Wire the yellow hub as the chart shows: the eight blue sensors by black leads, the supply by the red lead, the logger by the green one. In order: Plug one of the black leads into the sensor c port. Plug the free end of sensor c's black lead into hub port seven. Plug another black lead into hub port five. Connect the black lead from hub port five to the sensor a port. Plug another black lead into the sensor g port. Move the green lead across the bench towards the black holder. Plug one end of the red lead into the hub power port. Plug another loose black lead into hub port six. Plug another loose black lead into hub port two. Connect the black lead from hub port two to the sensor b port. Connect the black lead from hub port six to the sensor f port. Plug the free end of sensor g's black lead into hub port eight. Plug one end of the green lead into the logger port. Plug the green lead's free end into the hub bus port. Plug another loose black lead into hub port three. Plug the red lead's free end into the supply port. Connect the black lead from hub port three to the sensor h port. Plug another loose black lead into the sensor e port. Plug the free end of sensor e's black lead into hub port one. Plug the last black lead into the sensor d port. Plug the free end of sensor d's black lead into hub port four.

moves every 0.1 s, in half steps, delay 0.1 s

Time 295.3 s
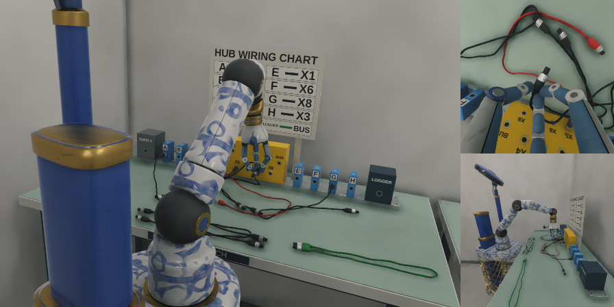C518 R531606550517599498429514570007t500485647i507509644m495506643e509527472

R485480517523576502500
R483482519523578504500
R482488524523578506500
R482494524523576506500
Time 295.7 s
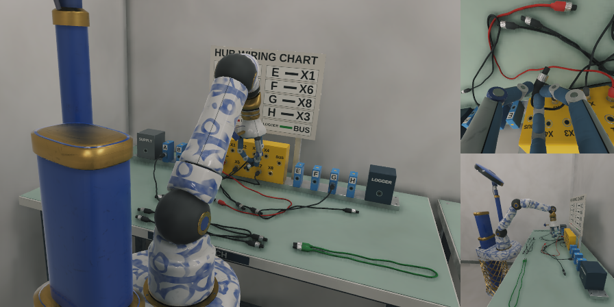C518 R528603553516599505471500596007t500485647i507509644m495506643e505525472

R480500524524576508500e488498502
R482504524522576510500
R486510523523576512500
R486516523523576514500
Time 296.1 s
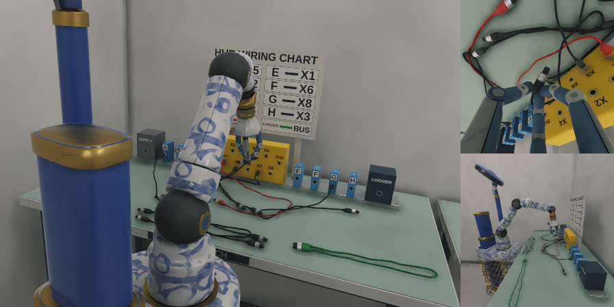C518 R524603559515598514533482593007t500485647i507509644m495506643e502524472

R489520520523574514500
R493522518523574516500
R495526515524576518500
R495528515522576518500
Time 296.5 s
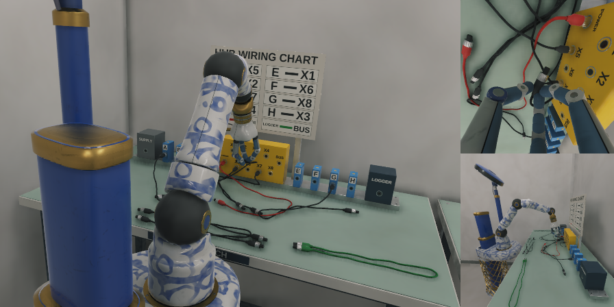C518 R522607563514597521573475564007t500485647i507509644m495506643e499524473

R497528515522574520500
R498530513522572522500
R500530510523574524500
R499530508521572525500
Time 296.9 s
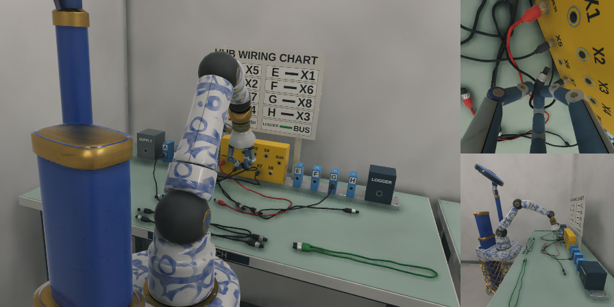C518 R521613567514595530599484505007t500485647i507509644m495506643e496525475

R501528508516558521500
R501524508513542516500
R503524508508524509500
R501524508
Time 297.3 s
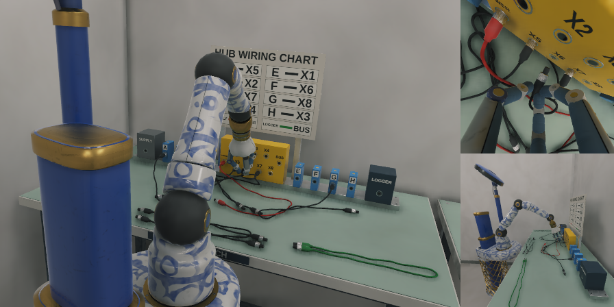C518 R521619569513593535595499468007t500485647i507509644m495506643e495526476

R501518504t500515493i490489493m509491494
Rt500513494i493491495m506493495
Rm507493495
hold
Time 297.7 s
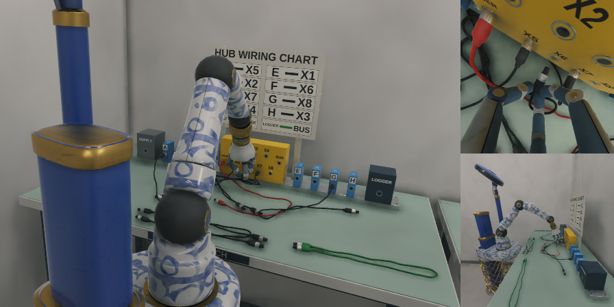C518 R522622570513593535594500465007t500485647i507509644m495506643e495527478

hold
hold
hold
hold
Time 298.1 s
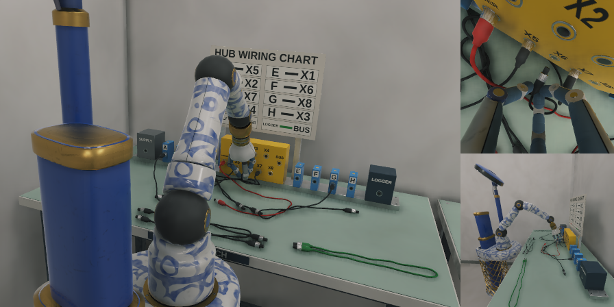C518 R522622570513593535594500465007t500485647i507509644m495506643e495527478

hold
hold
hold
hold
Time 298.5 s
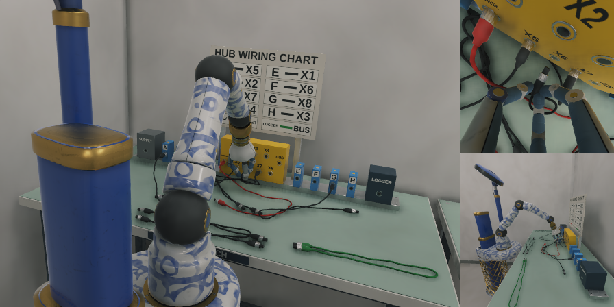C518 R522622570513593535594500465007t500485647i507509644m495506643e495527478

hold
hold
hold
hold
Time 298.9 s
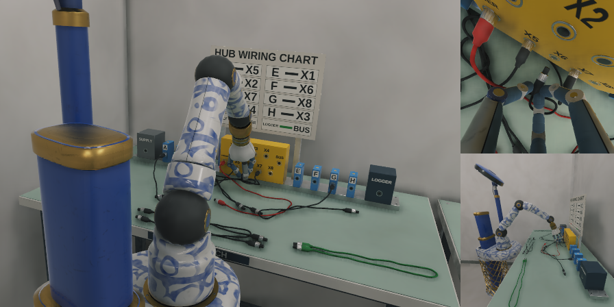C518 R522622570513593535594500465007t500485647i507509644m495506643e495527478

hold
hold
hold
R504500509498508500500
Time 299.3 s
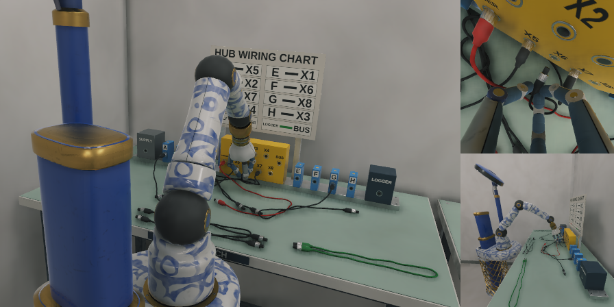C518 R522622569513593535594500465007t500485647i507509644m495506643e495527478

R507500517496512501500
R507502519498510500500
R506500513
R504500509
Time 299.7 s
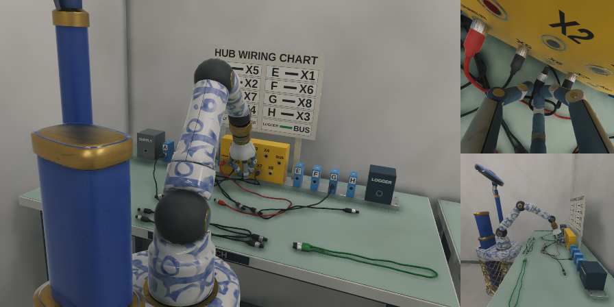C518 R523622572515593533591500460007t500485647i507509644m495506643e494530481

R503500508
R503500506
R503498504
R503498506t500515492i491490493m509491493
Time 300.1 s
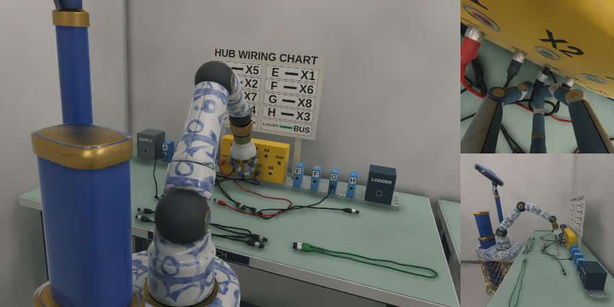C518 R523622574515593533591500459007t500485647i507509644m494506644e494531482

R503496508t500517492i489489492m511490492
Rt500518490i487488490m513490490
hold
hold
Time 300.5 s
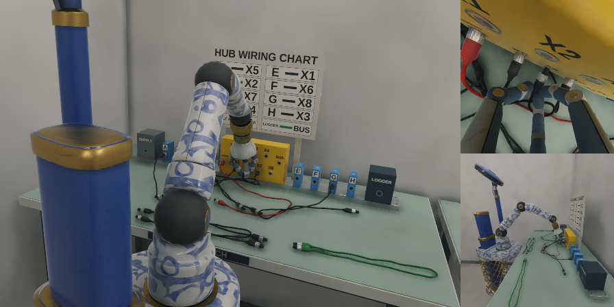C518 R523622574515593533591500459007t500485647i506509644m494506643e494531482

hold
R499500496
R496500487500500502500
R492500477498500502500
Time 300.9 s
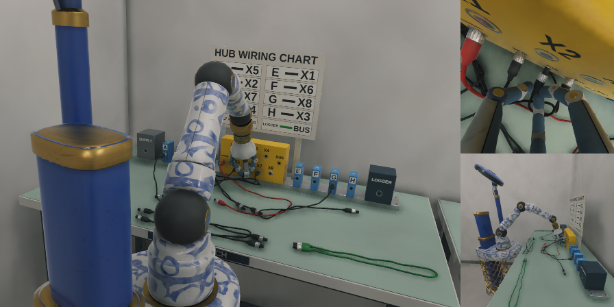C518 R523622574515593533591500459007t500485647i506509644m494506643e494531482

R489498475t500513494i493491495m507493495
R493498485498500500500
hold
hold
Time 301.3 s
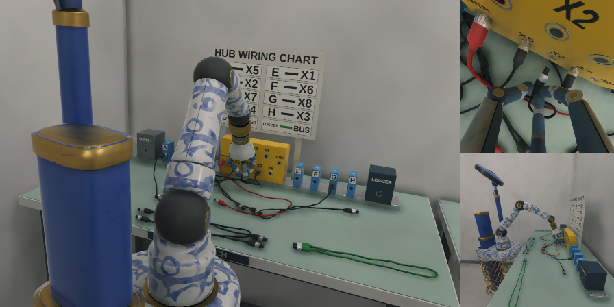C518 R522622570514594532591501459007t500485647i506509644m494506643e494528479

hold
R500500498
hold
R500500500
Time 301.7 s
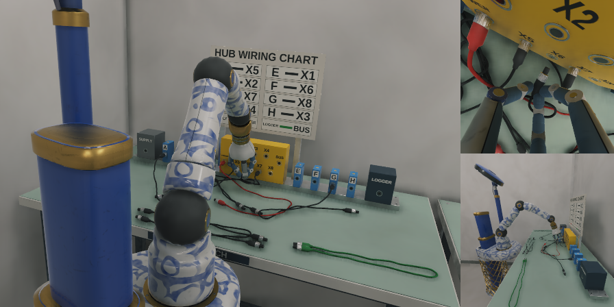C518 R522622570514594532591501459007t500485647i506509644m494506643e494528479

hold
hold
hold
hold
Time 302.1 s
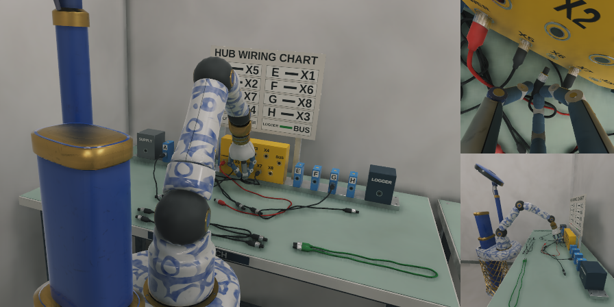C518 R522622570514594532591501459007t500485647i506509644m494506643e494528479

hold
hold
R503500508504498497500
R505500517506496497500
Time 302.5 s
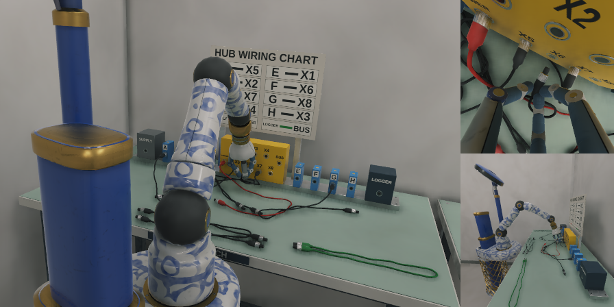C518 R522622570514594532591501459007t500485647i506509644m494506643e494528479

R505500517
R504500513
R504500509
R503500508502500500500
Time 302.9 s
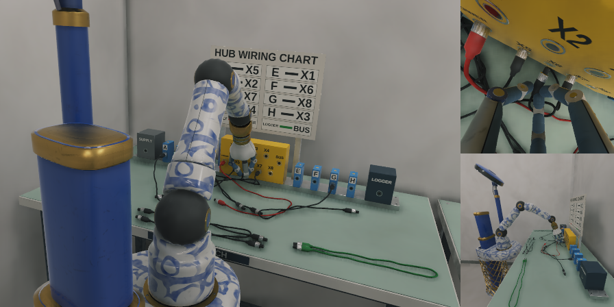C518 R523622573514593534592500461007t500485647i506509644m494506643e494530481

R503500506
R503498504
R503498504
R503498504
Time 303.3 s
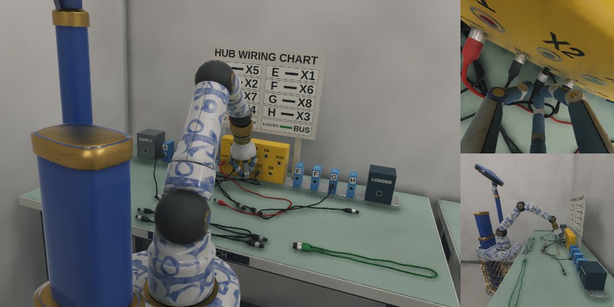C518 R523622574514593535592500461007t500485647i506509644m494506643e494530482

R503498504
Rt500515493i491490493m509491494
Rt500517491i489489491m511490492
Rt500519490i488488490m513489490
Rt500521488i484486487m516488487
R503494504t500526484i479483481m522485481
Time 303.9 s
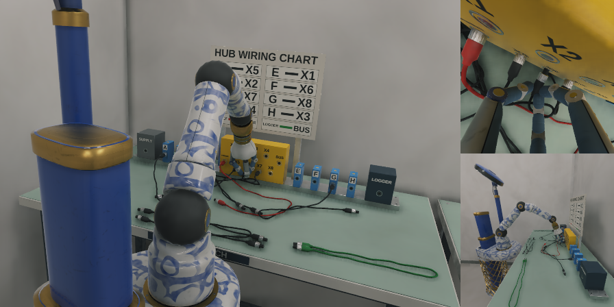C518 R523622574514593535592500461007t500485647i506509644m494506643e495531482

R503490508t500527484i478482481m522484481
R503488508i478482480
R506490509
R506492511
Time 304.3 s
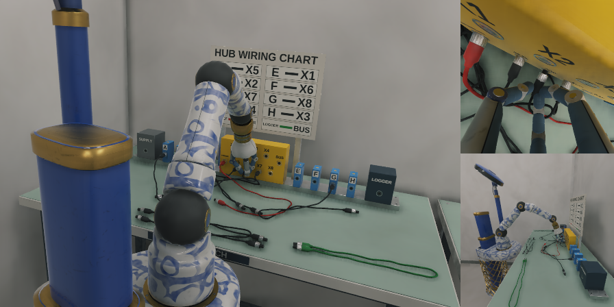C518 R523621575514593534592500461006t500486647i505509644m495506643e495531482

R509496515
R511496516
R511496516
R509498515
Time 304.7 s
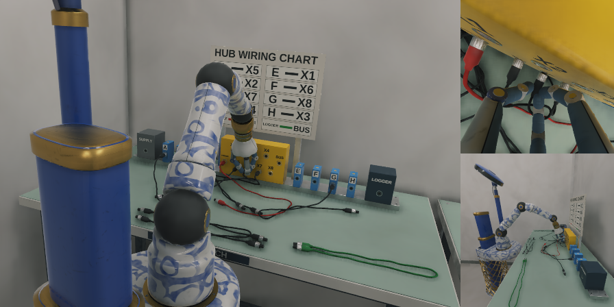C518 R524620576514593534592500461006t500485647i504509644m494506643e495532483

R508496513i480482481
hold
R508496511
R505498505
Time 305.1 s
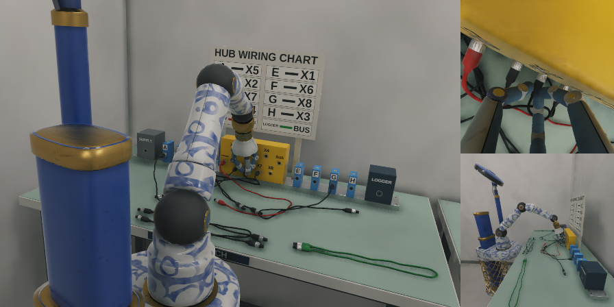C518 R524620577514593534592500462006t500485647i504509643m494506643e495532483

R502498500
R500498498
R499498496m523484481
R499498496
